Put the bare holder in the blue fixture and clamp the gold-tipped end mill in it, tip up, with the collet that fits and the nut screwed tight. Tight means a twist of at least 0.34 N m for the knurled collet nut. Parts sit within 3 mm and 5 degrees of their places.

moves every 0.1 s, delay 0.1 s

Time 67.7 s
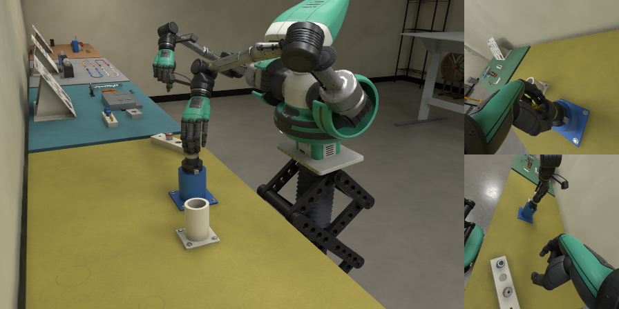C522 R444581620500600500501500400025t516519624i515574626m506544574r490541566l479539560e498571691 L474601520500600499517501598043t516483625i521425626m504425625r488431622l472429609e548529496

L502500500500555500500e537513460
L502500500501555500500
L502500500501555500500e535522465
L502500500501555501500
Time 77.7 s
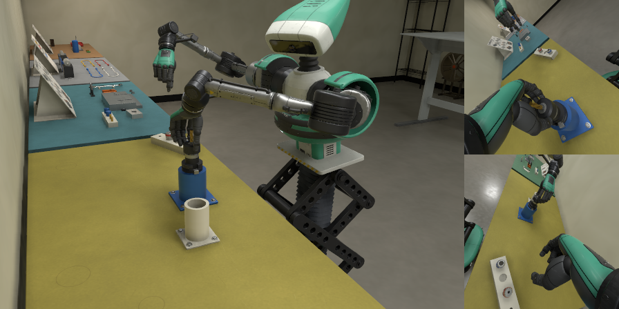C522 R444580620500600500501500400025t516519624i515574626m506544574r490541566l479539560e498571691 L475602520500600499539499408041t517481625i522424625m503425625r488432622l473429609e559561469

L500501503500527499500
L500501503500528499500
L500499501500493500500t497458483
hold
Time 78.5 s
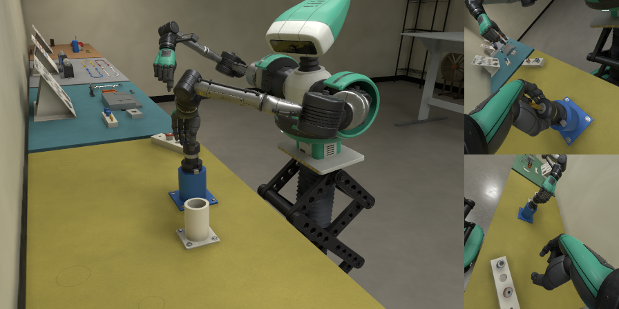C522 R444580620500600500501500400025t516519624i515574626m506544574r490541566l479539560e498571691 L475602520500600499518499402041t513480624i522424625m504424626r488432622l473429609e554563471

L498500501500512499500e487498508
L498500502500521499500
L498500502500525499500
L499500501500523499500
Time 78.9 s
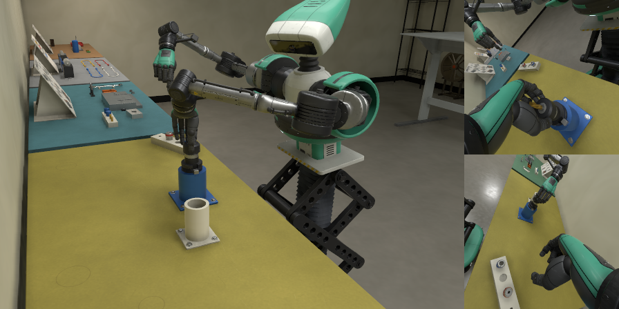C522 R444580620500600500501500400025t516519624i515574626m506544574r490541566l479539560e498571691 L475602520500600499503499400041t517480624i522424625m503425625r488432622l473429609e550563474

hold
L500500501499506500500
hold
Lt493458484
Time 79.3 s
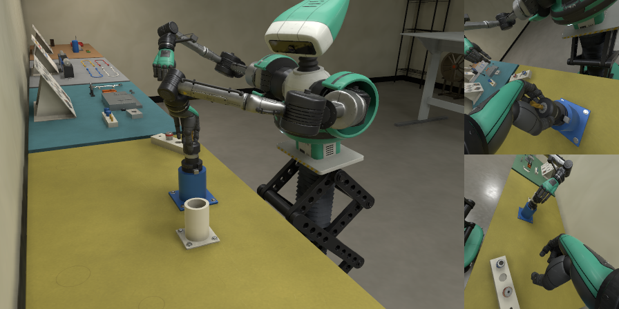C522 R444581620500600500501500400025t516519624i515574626m506544574r490541566l479539560e498571691 L474602520501600499484499401041t522480624i520423625m503426625r488432622l473429609e545563477

L501500501500503500500
L502500501500509500500t492458483
L502500500500513500500
Lt490458483
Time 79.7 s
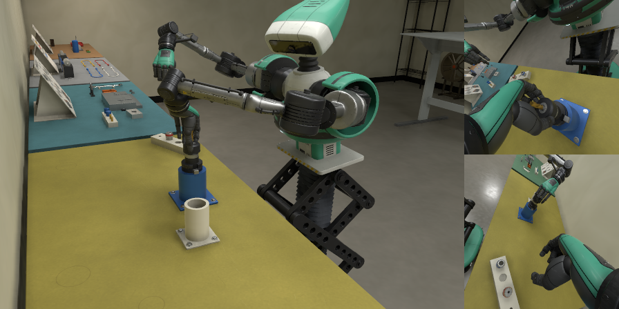C522 R444581620500600500501500400025t516519624i515574626m506544574r490541566l479539560e498571691 L474602520500600499480499402041t522480624i520423625m503426625r488432622l473429609e545564478

L502500501500505499500
hold
hold
L501499500500500500500
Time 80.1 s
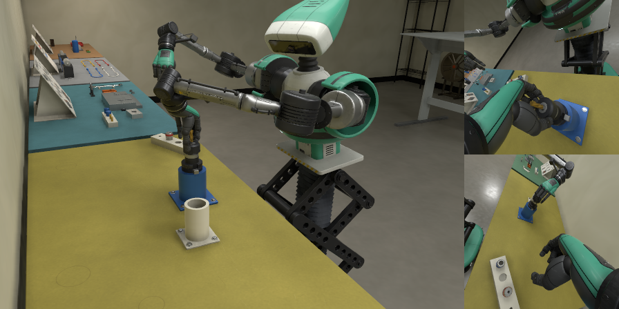C522 R444581620500600500501500400025t516519624i515574626m506544574r490541566l479539560e498571691 L474602520501600499473499404040t518480624i520423625m503426625r488432622l473429609e543564479

Lt493459484i501527493m502513496
hold
hold
L501500500500500500500
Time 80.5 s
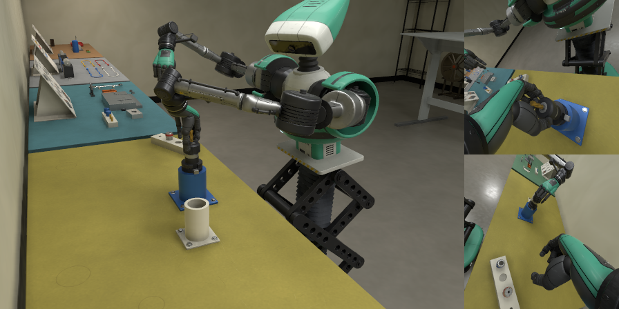C522 R444581620500600500501500400025t516519624i515574626m506544574r490541566l479539560e498571691 L474602520501600499475499403041t517480624i520423625m503426625r488432622l473429609e543564479

hold
L501499500
hold
L500500500500500500500
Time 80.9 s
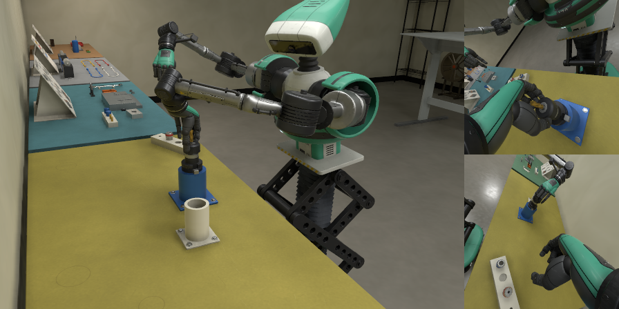C522 R444581620500600500501500400025t516519624i515574626m506544574r490541566l479539560e498571691 L474602520501600499476499403041t515480624i521423626m504426625r488432622l473429609e544564478

hold
hold
hold
L502500500500504500500t499464488i500525494m501513496
L503500501499507500500t497483496i500512498m501506498
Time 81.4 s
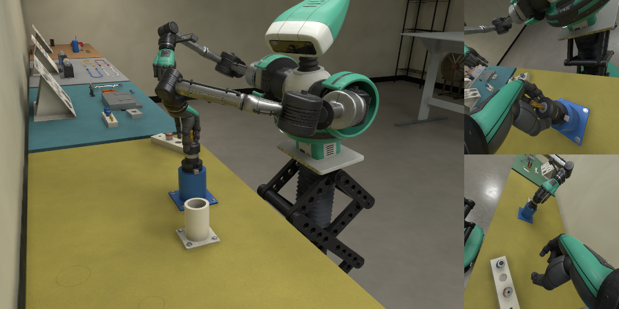C522 R444581620500600500501500400025t516519624i515574626m506544574r490541566l479539560e498571691 L474602520501600499478500403041t515480624i521423626m504425625r488432622l473429609e544564478

Lt499500500i500499500m500499500
L503498500t499500500r500499500l500499500
L503490500500502500500t499500499i500498500m500498500r500498500l500498500
L502479500t499501499i500498500m500498500r500497500l500496500
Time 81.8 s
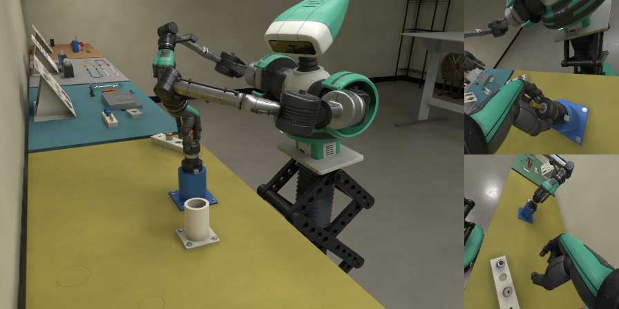C522 R444581620500600500501500400025t516519624i515574626m506544574r490541566l479539560e498571691 L474602520501600498473499404045t516483625i521421626m504424625r488432622l473429609e543564479

L500467500t500502500i500496500m500497500r500495500l500495500
L500460500500501500500t500510500i500491500m500491500r500487500l500490500e497481508
L503457496t500513500i500487500m500487500r500483500l500486500
L506458490t500513500i500488500m500487500r500485500l500486499
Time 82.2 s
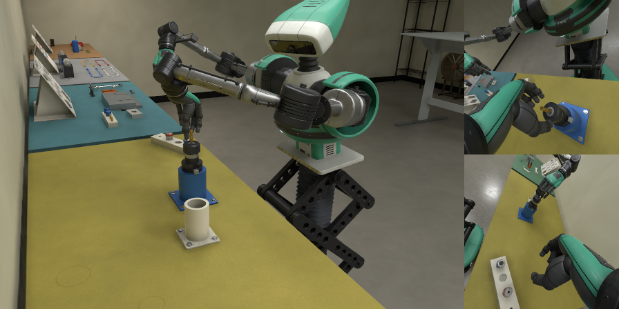C522 R444581620500600500501500400025t516519624i515574626m506544574r490541566l479539560e498571691 L475592520501600499472499404050t515484624i521418626m504421625r488427622l473424610e542559481

L510464481i500494500m500493500r500490499
L512471475t500503500i500500499l500495498
L509482480i500503500
L504492491i500502500r500499500
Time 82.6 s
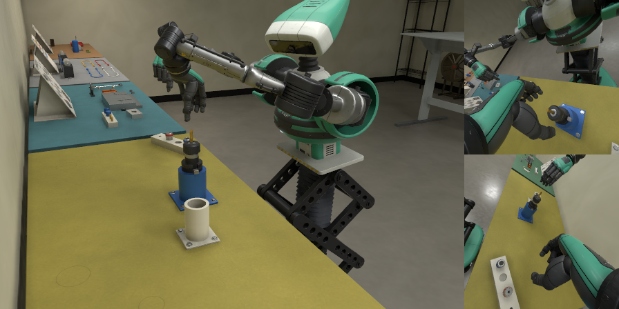C522 R444581620500600500501500400025t516519624i515574626m506544574r490541566l479539560e498571691 L478575514501600499471499404076t515499624i521406626m504408625r488409621l473409608e544554481

hold
hold
hold
hold
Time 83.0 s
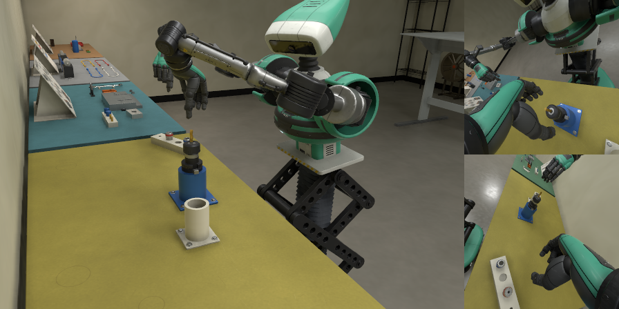C522 R444581620500600500501500400025t516519624i515574626m506544574r490541566l479539560e498571691 L479573511501600499471499404075t515498624i521408626m504408625r488408621l473409608e544553481

hold
hold
hold
hold
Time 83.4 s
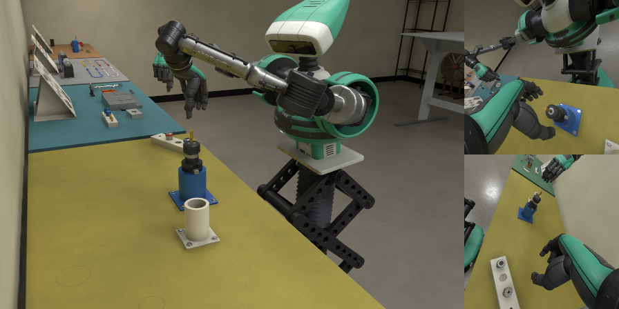C522 R444581620500600500501500400025t516519624i515574626m506544574r490541566l479539560e498571691 L479573511501600499471499404075t515498624i521408626m504408625r488408621l473409608e544553481

hold
hold
hold
hold
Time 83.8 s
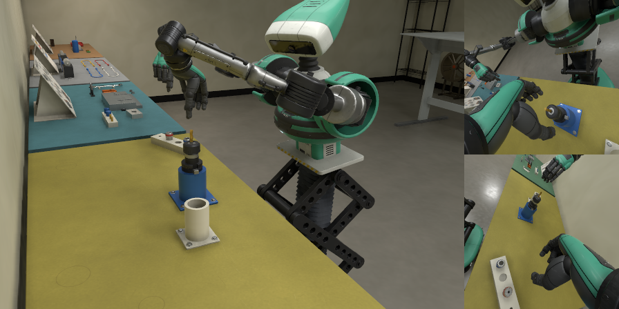C522 R444581620500600500501500400025t516519624i515574626m506544574r490541566l479539560e498571691 L479573511501600499471499404075t515498624i521408626m504408625r488408621l473409608e544553481

done
